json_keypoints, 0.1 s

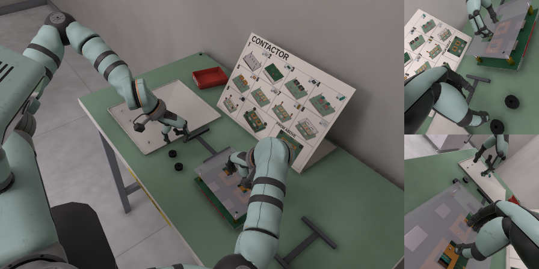R 576 -67 936, 0 0 -100, -6 100 0, 34, tips 13 15 104, 17 62 105, 3 62 105. L 487 129 957, 0 0 -100, -91 41 0, 26, tips 13 -13 105, 12 -66 106, 5 -37 62. Base. Camera 211 -488 1647, 36 61 -70, 86 -51 0
{"right": {"points": [575.8, -67.0, 1056.3, 577.4, -93.9, 936.3, 574.1, -39.9, 936.3], "thumb": [13.0, 15.4, 104.5], "index": [17.4, 62.0, 105.3], "middle": [3.4, 62.4, 105.1]}, "left": {"points": [487.1, 128.8, 1077.4, 466.6, 138.2, 957.3, 508.4, 119.3, 957.5], "thumb": [12.6, -12.7, 104.5], "index": [12.4, -65.6, 105.8], "middle": [4.8, -36.7, 61.7]}, "base": [0.0, 0.0, 0.000]}

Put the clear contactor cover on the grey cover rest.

{"right": {"points": [575.8, -67.0, 1061.7, 576.9, -86.5, 941.7, 574.5, -47.4, 941.7], "thumb": [15.1, 42.7, 96.4], "index": [17.0, 43.6, 100.4], "middle": [3.7, 52.1, 102.3]}, "left": {"points": [486.9, 128.9, 1077.4, 466.8, 138.2, 957.3, 508.1, 119.3, 957.6], "thumb": [12.5, -12.7, 104.5], "index": [12.4, -64.8, 105.7], "middle": [4.8, -36.4, 61.5]}, "base": [0.1, -0.1, 0.000]}
